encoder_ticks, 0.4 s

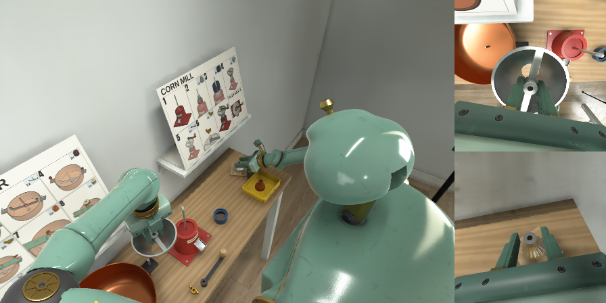R joints 45 56 -73 71 -35 -7 -67, 597 -410 59, 85 16 -50, 18 -98 0, 38. L joints 117 35 -116 106 130 -87 82, 452 161 282, 1 0 -100, -14 -99 0, 22. Torso joints 392. Base. Camera 32 344 954, 49 -57 -66, -76 -65 0
2557,2683,1217,2857,1645,1974,1290,38,3381,2449,731,3252,3527,1053,2980,22,392,0,0,2048

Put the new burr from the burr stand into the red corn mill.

2560,2686,1210,2867,1651,1962,1290,0,3382,2449,731,3253,3528,1052,2980,0,392,0,0,2048
